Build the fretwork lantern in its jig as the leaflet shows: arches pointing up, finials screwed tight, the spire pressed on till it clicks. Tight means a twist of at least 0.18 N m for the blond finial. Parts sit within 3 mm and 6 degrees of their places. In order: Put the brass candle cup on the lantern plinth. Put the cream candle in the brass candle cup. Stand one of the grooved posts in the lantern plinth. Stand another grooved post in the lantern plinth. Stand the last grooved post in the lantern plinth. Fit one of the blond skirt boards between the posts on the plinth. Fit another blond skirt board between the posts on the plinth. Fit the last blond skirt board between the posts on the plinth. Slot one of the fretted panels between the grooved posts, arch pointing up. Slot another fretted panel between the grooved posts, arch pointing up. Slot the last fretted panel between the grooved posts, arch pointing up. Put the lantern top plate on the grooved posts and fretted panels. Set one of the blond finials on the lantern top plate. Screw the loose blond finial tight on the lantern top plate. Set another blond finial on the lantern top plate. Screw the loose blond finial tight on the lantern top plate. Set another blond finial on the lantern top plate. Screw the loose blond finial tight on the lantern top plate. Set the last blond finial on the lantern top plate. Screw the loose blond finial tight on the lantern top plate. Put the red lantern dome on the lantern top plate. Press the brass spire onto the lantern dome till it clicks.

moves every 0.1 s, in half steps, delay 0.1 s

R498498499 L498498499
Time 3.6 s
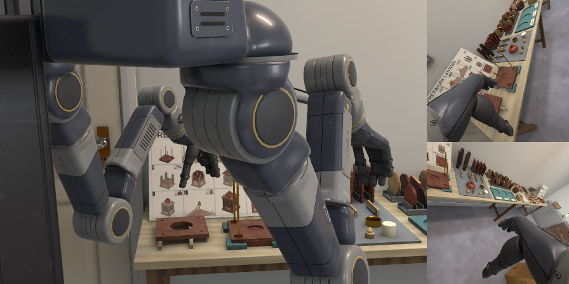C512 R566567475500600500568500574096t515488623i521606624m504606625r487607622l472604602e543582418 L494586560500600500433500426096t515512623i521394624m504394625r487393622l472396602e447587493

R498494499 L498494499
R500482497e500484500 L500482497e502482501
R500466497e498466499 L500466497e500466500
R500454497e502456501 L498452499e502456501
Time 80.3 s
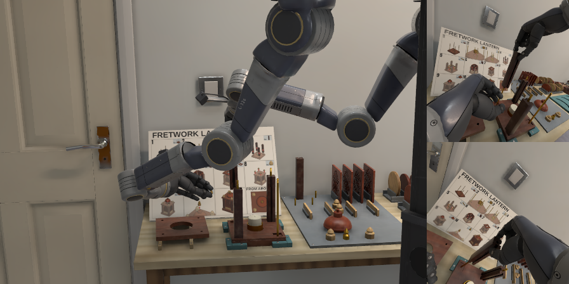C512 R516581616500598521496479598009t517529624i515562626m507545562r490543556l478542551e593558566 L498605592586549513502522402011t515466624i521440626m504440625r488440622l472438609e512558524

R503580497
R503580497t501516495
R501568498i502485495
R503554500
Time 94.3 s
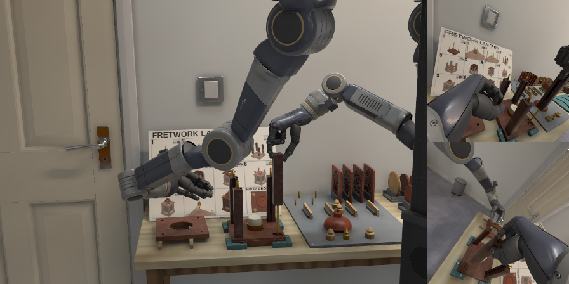C512 R546585590478598498402478499008t515531624i515563625m506545563r490543556l478542551e639571550 L498605592586549513502522402011t515466624i521440626m504440625r488440622l472438609e511558524

R502578501
R503564497
R503546497
R501530496
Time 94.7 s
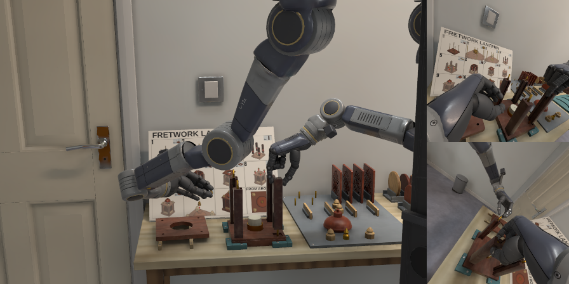C512 R546600590478598498402478499008t515530624i515563625m506545563r490543556l478542551e642570547 L498605592586549513502522402011t515466624i521440626m504440625r488440622l472438609e511557524

R500518497
R501508498
hold
R501500498
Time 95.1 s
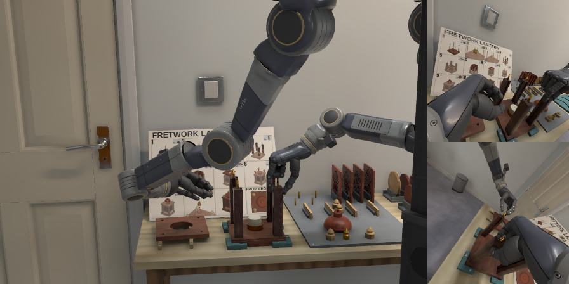C512 R546604590478597498402478499008t515530624i515563625m506545563r490543556l478542551e643570547 L498605592586549513502522402011t515466624i521440626m504440625r488440622l472438609e511557524

hold
Rt502511497i502490497
Rt501504499i501497499
Rt500499500i500501500
Rt500498500i500502500
Rt500497500i500503500
Rt500496500i500504500
Rt500494500i500505500m500499505r500498504l500498504
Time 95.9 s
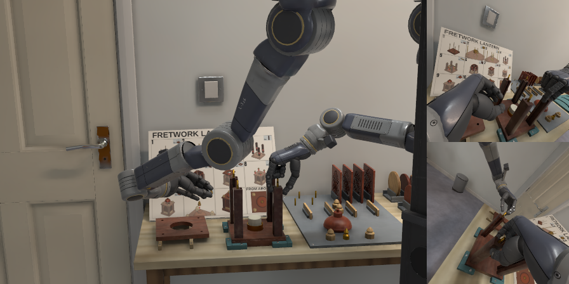C512 R546604590478597498402478499015t515526624i516567625m506545563r490543556l478542551e643570547 L498605592586549513502522402011t515466624i521440626m504440625r488440622l472438609e511557524

Rm500499506r500499503l500499503
Rm500500506r500498506l501498505
Rm500500505
Ri499501500m500501506r500500504l500500502
